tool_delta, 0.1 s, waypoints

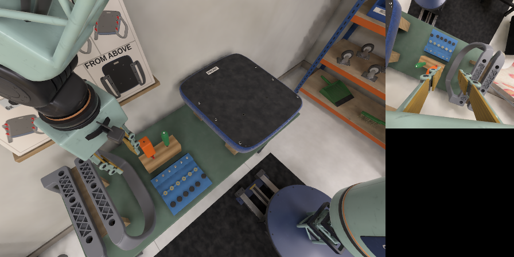R -203 490 187, 2 100 1, -57 2 -82, 58. Base. Camera 841, -1 87 50, 100 1 0

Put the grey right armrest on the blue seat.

R474572515497499520500 B500500500
